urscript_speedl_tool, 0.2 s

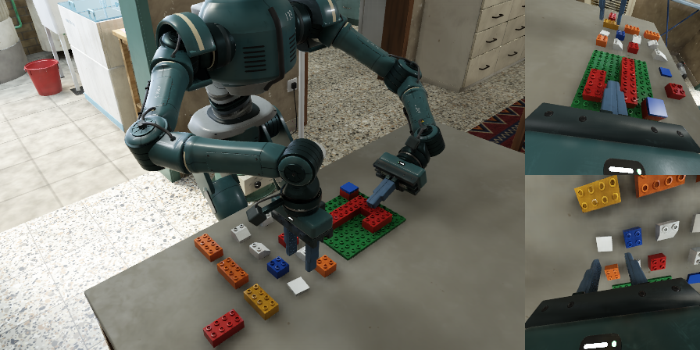R 47 564 559, 1 100 0, -61 1 79, 43. L 225 586 744, -71 40 -57, -62 1 78, 0. Base. Camera 626, -2 56 83, 100 4 0

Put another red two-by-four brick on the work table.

speedl(in_tool([-0.220, 0.014, 0.000, 0.00, 0.00, 0.00]), a=5) # right
rq_move(154) # right
speedl(in_tool([0.000, 0.000, 0.000, 0.00, 0.00, 0.00]), a=5) # left
rq_move(255) # left
set_base([0.000, 0.000, 0.00])
